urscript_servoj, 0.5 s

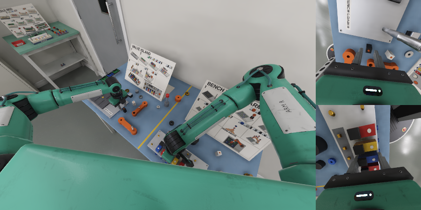R joints 85 10 -129 128 58 -63 -113, 284 -36 55, 0 0 -100, -87 50 0, 56. L joints 58 54 -80 99 69 -77 108, 551 316 60, 0 0 -100, 88 -48 0, 34. Torso joints 751. Base. Camera 128 12 713, 58 8 -81, 14 -99 0
servoj([1.4762, 0.1799, -2.2573, 2.2318, 1.0141, -1.1050, -1.9666]) # right
rq_move(126) # right
servoj([1.0117, 0.9408, -1.3986, 1.7339, 1.1976, -1.3428, 1.8817]) # left
rq_move(177) # left
set_torso([0.751])
set_base([0.000, 0.000, 0.0000])

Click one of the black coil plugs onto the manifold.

servoj([1.4780, 0.1782, -2.2552, 2.2292, 1.0200, -1.1042, -1.9698]) # right
rq_move(91) # right
servoj([0.9755, 0.9148, -1.4086, 1.6919, 1.1694, -1.3029, 1.8671]) # left
set_base([0.000, 0.000, -0.0001])
